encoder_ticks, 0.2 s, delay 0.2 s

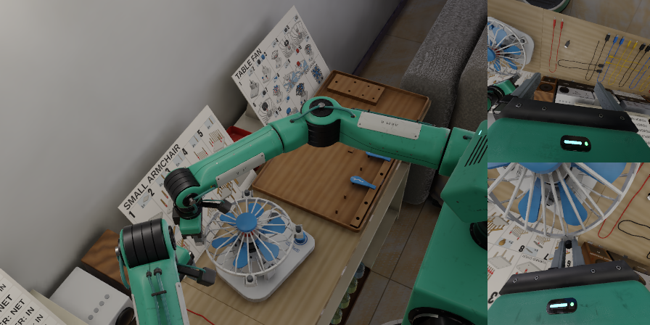R joints 91 -2 -92 57 -90 89 -151, 685 86 196, 2 -2 -100, -50 87 -2, 13. L joints 106 56 -76 101 105 -115 49, 536 335 428, 0 0 -100, 0 100 0, 110. Torso joints 607. Base. Camera 140 598 1322, 37 -53 -76, -87 -47 -10
3083,2029,1004,2698,1029,3062,330,13,3258,2688,1181,3192,3244,742,2604,110,607,0,0,2048

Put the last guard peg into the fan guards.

3081,2028,1003,2697,1030,3062,329,0,3259,2687,1182,3191,3244,741,2603,110,606,0,0,2048
